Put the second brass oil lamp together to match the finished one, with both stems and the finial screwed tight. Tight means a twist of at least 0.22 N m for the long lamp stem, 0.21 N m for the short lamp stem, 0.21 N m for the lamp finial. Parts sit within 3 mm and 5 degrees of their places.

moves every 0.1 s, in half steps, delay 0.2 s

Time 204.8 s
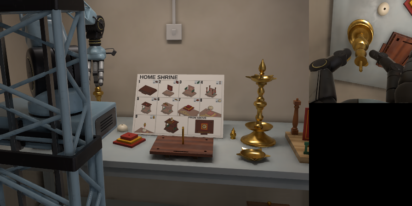C514 R429569654500600500508500400043t500465676i530622660m500532678r470624658e395450554

R502500499500414500500
R502500499500406500500
R500500500500402500500
R498498501500400500500
R500498500500402500500
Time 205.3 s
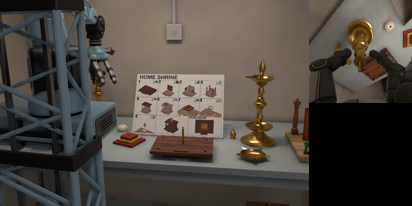C514 R429569654500600500571500429043t500465676i530624657m500532678r470624657e404446554

R502498499500402500500
R502500499500402500500e536488500
R500498500501402502500
R499500498499402503500
R501500497500402500500
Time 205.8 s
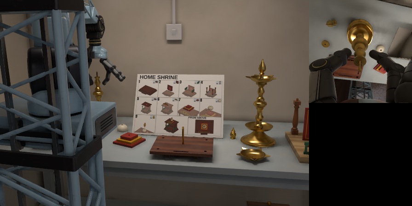C514 R428569653501600500599499512043t500465676i530624657m500532678r470624657e414442554

R502498499500402500500
R500496500500402500500
R502500499500402500500
R502502499500402500500
R500500500498402501500
